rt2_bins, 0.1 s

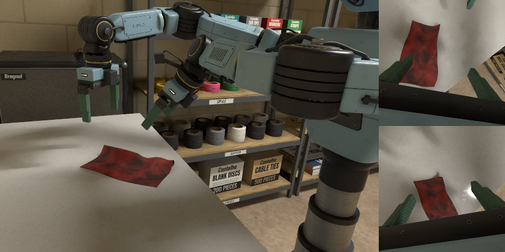R 531 -361 128, -1 -1 -100, -72 -70 1, 110. L 403 -264 131, 40 -41 -82, -72 -69 0, 110. Camera 643 407 370, -42 -84 -34, -90 42 6

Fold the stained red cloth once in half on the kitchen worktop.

0 127 129 124 128 128 128 0 125 133 124 130 130 128 0
